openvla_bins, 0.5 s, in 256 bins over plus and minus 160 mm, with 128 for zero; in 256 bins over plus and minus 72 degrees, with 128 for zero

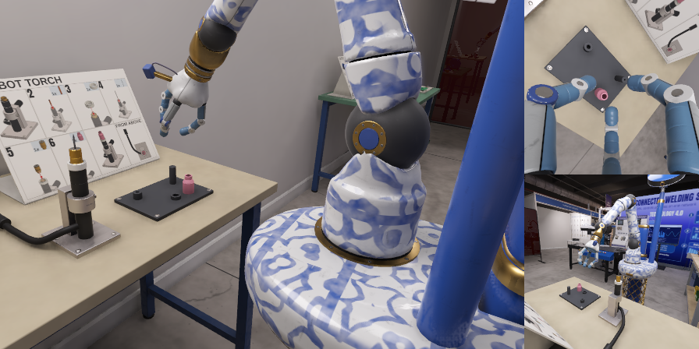R -210 -113 886, -49 66 57, 30 -49 82, 43, tips 0 -29 147, 26 15 146, -26 15 147. Camera 450, 7 -92 -38

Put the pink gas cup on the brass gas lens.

143 159 169 126 116 95 77 128 128 128 128 128 128 128 128 128
